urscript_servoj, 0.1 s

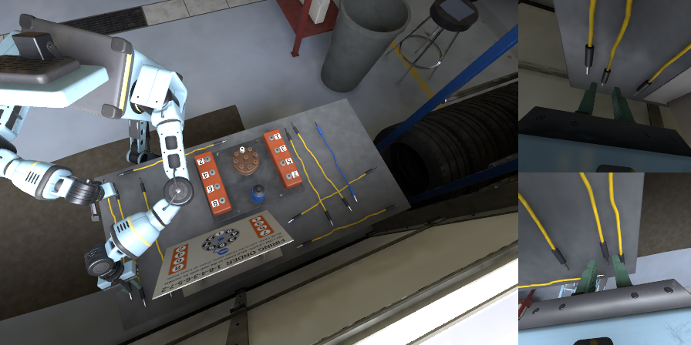R joints 123 -8 -100 79 -74 90 46, 408 89 74, -19 -15 -97, 63 -78 0, 28. L joints 105 33 -76 71 -132 84 -105, 704 317 69, 39 31 -87, -61 79 0, 29. Torso joints 380. Base. Camera 509 682 1071, -34 -3 -94, -25 97 6
servoj([2.1427, -0.1312, -1.7521, 1.3828, -1.2952, 1.5665, 0.8049]) # right
rq_move(190) # right
servoj([1.8354, 0.5798, -1.3336, 1.2347, -2.2993, 1.4588, -1.8324]) # left
rq_move(189) # left
set_torso([0.380])
set_base([0.000, 0.000, 0.0000])

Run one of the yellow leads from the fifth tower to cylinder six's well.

servoj([2.1429, -0.1323, -1.7522, 1.3810, -1.2971, 1.5656, 0.8028]) # right
servoj([1.8343, 0.5813, -1.3324, 1.2359, -2.2977, 1.4564, -1.8319]) # left
